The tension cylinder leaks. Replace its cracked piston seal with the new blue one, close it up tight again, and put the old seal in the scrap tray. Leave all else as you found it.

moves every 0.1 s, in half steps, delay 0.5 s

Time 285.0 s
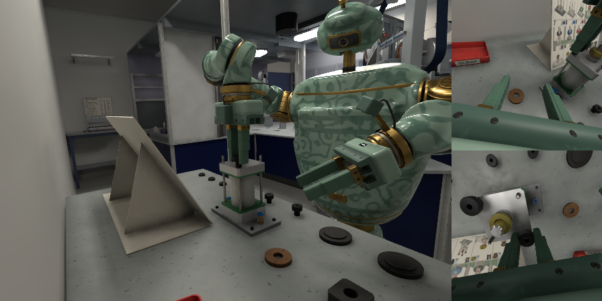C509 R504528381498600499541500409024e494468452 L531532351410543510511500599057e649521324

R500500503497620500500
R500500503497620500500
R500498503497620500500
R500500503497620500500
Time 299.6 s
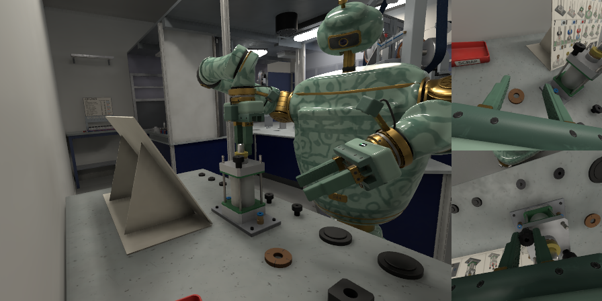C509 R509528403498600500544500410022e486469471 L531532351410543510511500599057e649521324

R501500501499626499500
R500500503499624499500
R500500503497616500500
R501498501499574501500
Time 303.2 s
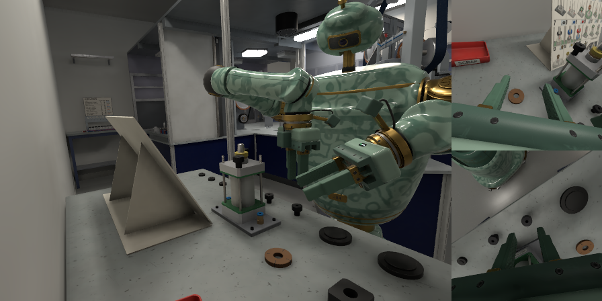C509 R540548392498600500532500405036e494480445 L530533351410543510511500599057e649521324

R500522500
R499544499
R499550499
R500542500
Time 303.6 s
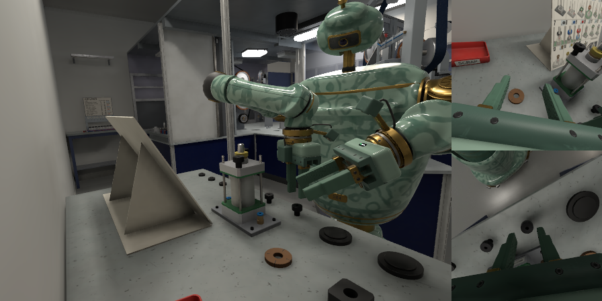C509 R540552392499600499532500405036e494481444 L531532351410543510511500599057e649521324

R501524501
R501508501
hold
R501498501500500500464
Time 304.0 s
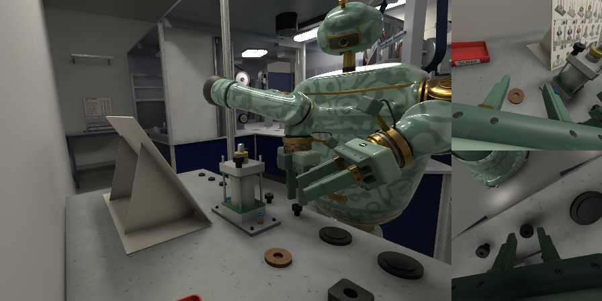C509 R539560392499600500532500405036e494486443 L531533350410543510511500599057e649521324

hold
hold
hold
hold
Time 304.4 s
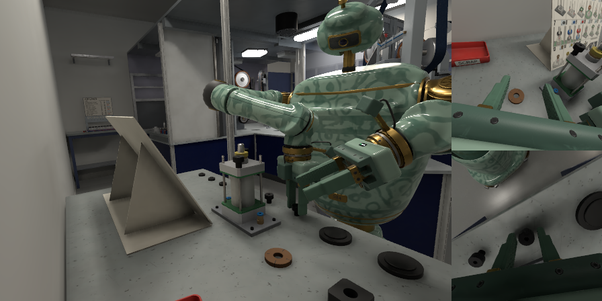C509 R540563392499600500532500405036e494488443 L531532351410543510511500599057e649521324

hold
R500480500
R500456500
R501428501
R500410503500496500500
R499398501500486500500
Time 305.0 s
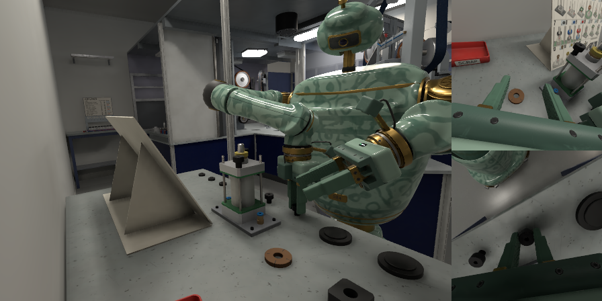C509 R540563392499600500532500405024e494488443 L531532351410543510511500599057e649521324

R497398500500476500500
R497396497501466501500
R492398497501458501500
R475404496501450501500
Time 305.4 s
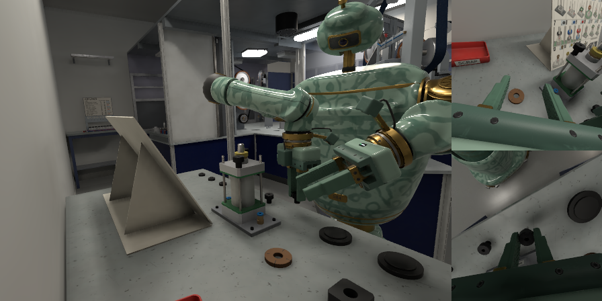C509 R540550392499600499533500406025e494480445 L531532351410543510511500599057e649521324

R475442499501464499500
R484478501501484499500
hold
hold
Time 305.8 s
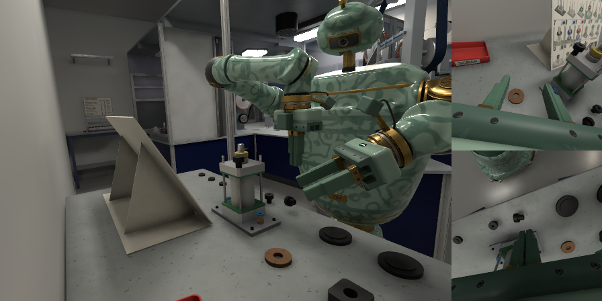C509 R538528391498600499554500416000e497467449 L531532351410543510511500599057e649521324

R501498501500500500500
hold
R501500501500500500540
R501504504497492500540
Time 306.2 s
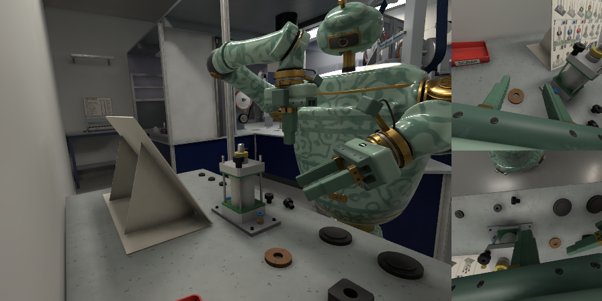C509 R535520391499600499567500426000e497463452 L530533351410543510511500599057e649521324

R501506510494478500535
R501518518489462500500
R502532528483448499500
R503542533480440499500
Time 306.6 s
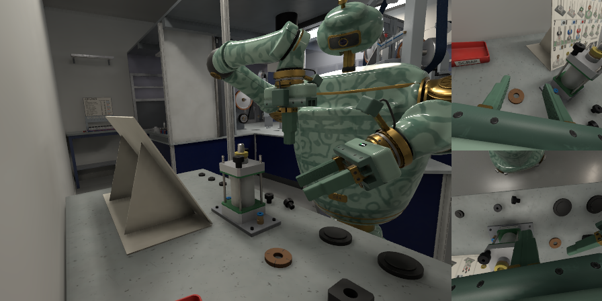C509 R535520391499600499567500426000e497463452 L531532351410543510511500599057e649521324

R503544533480436502500
R504546531480436505500
R504544531480436505500
R503546533478436506500
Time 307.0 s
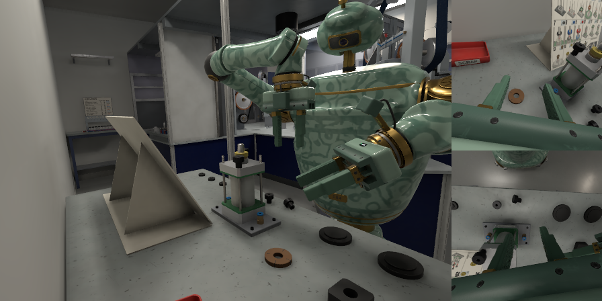C509 R535524395500600492583495445045e493466457 L531532351410543510511500599057e649521324

R501546531478440509500
R502558528480448510500
R502572523484460509500
R502570514491476505500
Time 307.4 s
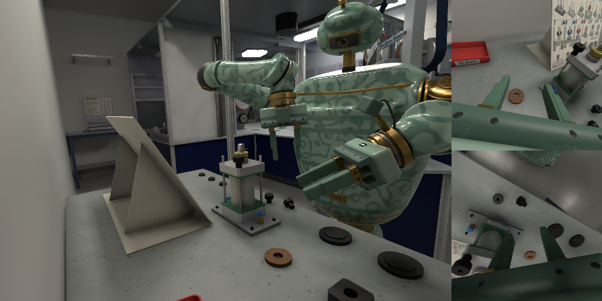C509 R536534401505598479599493489045e486473466 L531532350410543510511500599057e649521324

R501552504
R500528500
hold
R501500501
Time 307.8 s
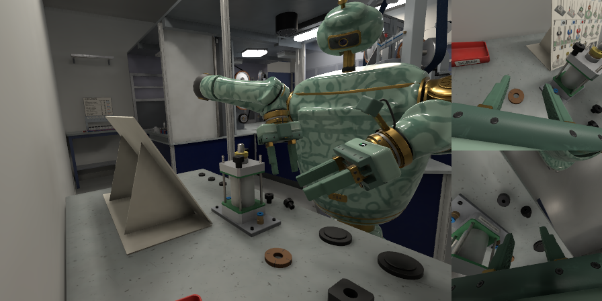C509 R536547407509594468596501528045e481481474 L531532351410543510511500599057e649521324

hold
R500500500
R503512497500498500500
R506528492
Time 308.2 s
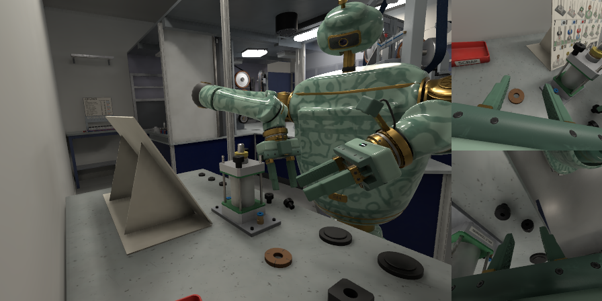C509 R536554407509594467595502532045e481486473 L531532351410543510511500599057e649521324

R508534488500498500500
R507532490
R506528492
R505526493
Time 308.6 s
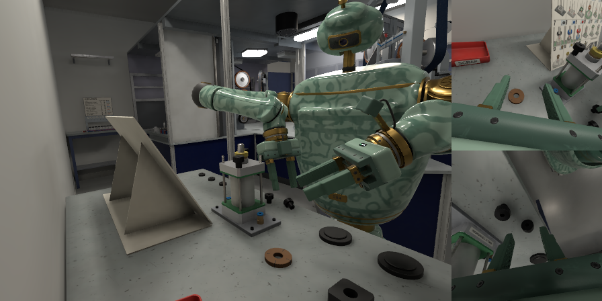C509 R537555407509594467595502532045e481486473 L531532351410543510511500599057e649521324

R502516496
hold
hold
R501498501499500501460
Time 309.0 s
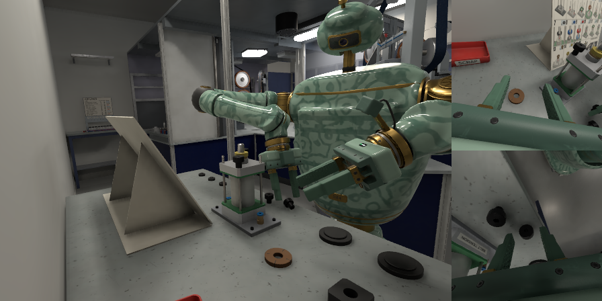C509 R538562405510594468595502533045e481490468 L531532351410543510511500599057e649521324

R503498500499500501460
R501498499500500500473
hold
hold
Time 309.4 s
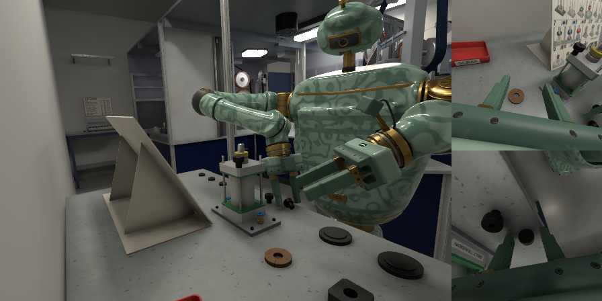C509 R538564404510594468595502533045e481492467 L531532351410543510511500599057e649521324

hold
R500476503
R500452503500502497500
R500438500500518489500
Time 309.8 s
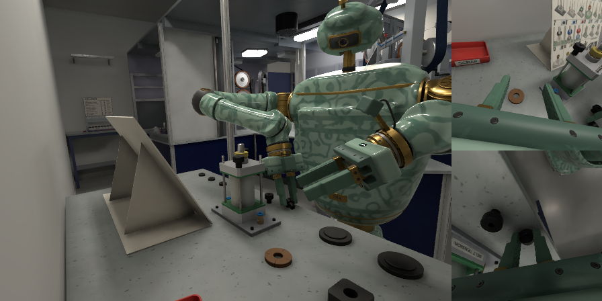C509 R538564404509594467595502533022e481492467 L531532351410543510511500599057e649521324

R500438497500538479500
R499456496500554470500
R499478496500562465500
R497494494502566460500
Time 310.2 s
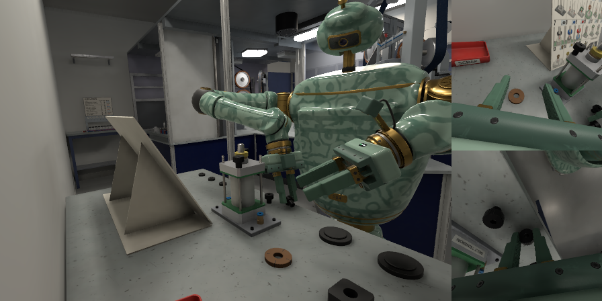C509 R538559404510594467595501532022e481489468 L530532351410543510511500599057e649521324

R497498494503566459500
R497498494503566459500
R499496496503564459500
R499496496506562456500
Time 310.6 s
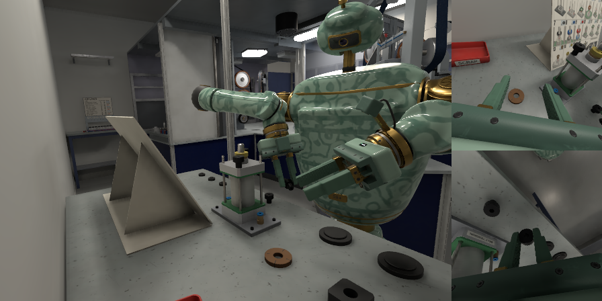C509 R538550403516591463598482498022e480490475 L531532351410543510511500599057e649521324

R499498496508560455500
R497498494508558455500
R497496494509560454500
R499496496511560452500
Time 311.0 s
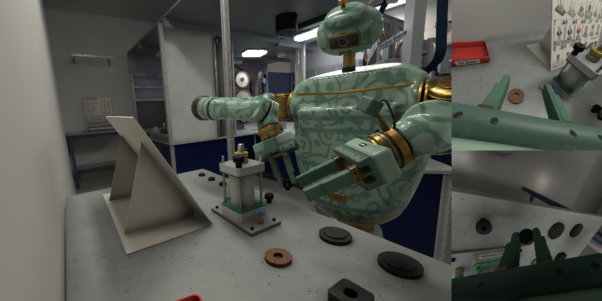C509 R537550402522587456582459459022e478497479 L531532351410543510511500599057e649521324

R499496496512556451500
R499498496514554450500
R496498496515554448500
R496496496515554448500e507526526
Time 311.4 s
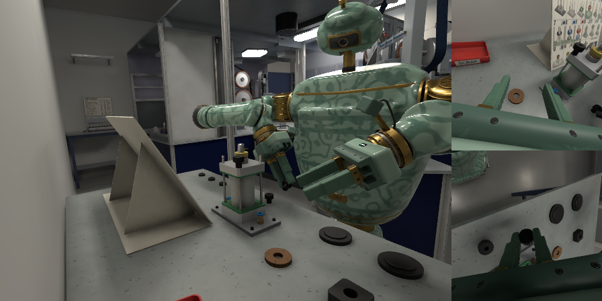C509 R537549401529581449533441426022e478507487 L531532351410543510511500599057e649521324

R499496496516552447500
R499496496518550446500
R497500497518548446500
R496512496518548446500
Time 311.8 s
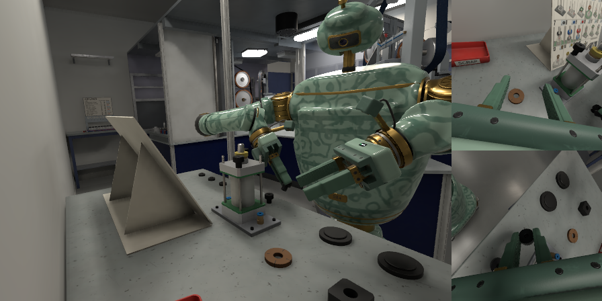C509 R536549400535574443480447418022e479515492 L531532351410543510511500599057e649521324

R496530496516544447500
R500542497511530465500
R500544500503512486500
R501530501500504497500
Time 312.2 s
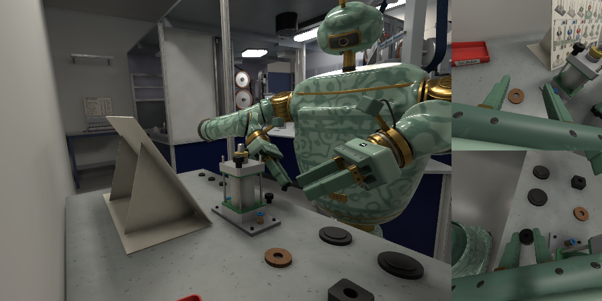C509 R536549399541567438435473429022e481521497 L531533351410543510511500599057e649521324

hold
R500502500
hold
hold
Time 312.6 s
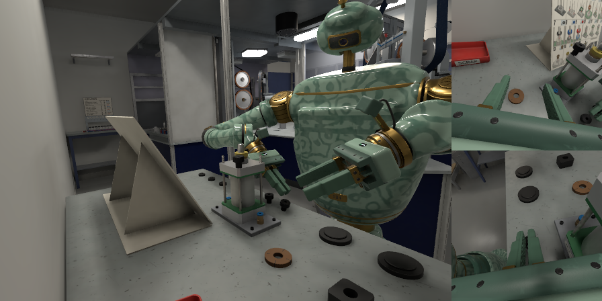C509 R535555398543561434417498444000e484527500 L530532351410543510511500599057e649521324

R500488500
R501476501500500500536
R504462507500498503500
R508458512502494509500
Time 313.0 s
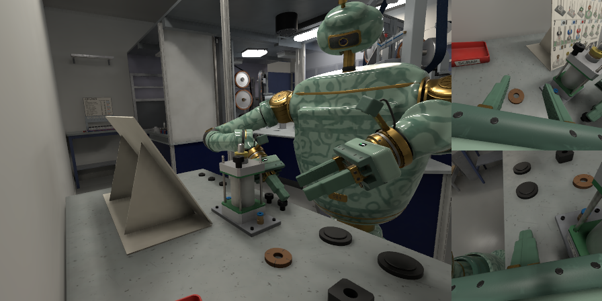C509 R535558398543561433417498444000e485530501 L531532351410543510511500599057e649521324

R507468510505482526500
R507486507507468543500
R504498504510460553500
R503502503515456554500
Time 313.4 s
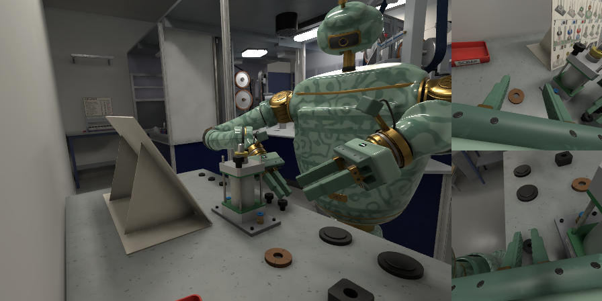C509 R535554399543561434417498444036e484528501 L531533351410543510511500599057e649521324

R503502503515454552500
R503502503515452549500
R501502504519450545500
R501502504521448543500
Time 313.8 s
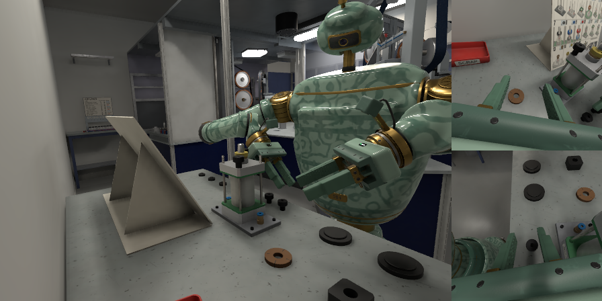C509 R536550400537575445432481429036e480519492 L530532351410543510511500599057e649521324

R501502504522448539500
R501500504525446536500
R500500503527446532500
R497502500526448528500
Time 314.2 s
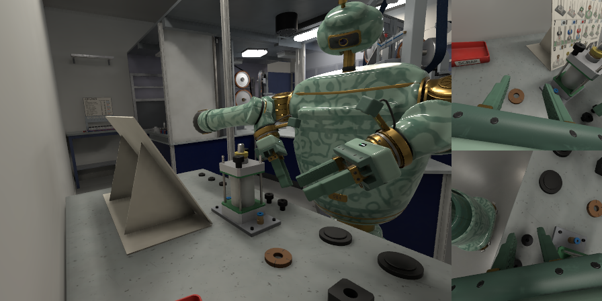C509 R536550401523591465470473409036e479506476 L530532351410543510511500599057e649521324

R489506494520462519500
R483510491512478510500
R486508494505490506500
hold
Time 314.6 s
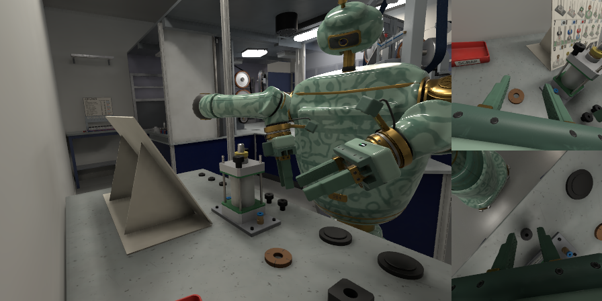C509 R536551401507599488513487402036e483493460 L531532351410543510511500599057e649521324

hold
hold
R500522503
R497544506
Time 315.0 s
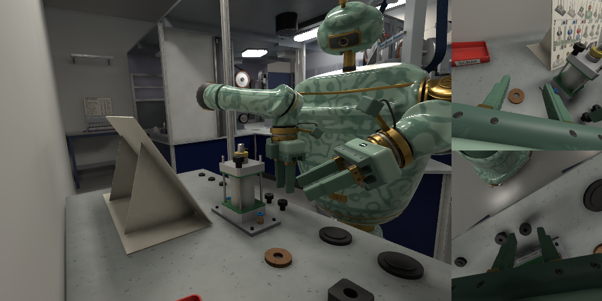C509 R533553400499600500532500405036e487488453 L530533351410543510511500599057e649521324

R497550506
R500542503
R501526501
hold
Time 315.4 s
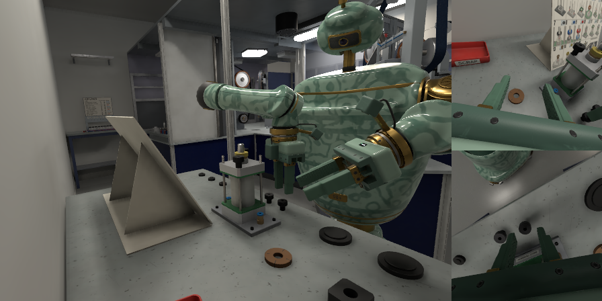C509 R533554400498600499532500405036e487488453 L531532351410543510511500599057e649521324

hold
R501498501499500499464
hold
R500500500
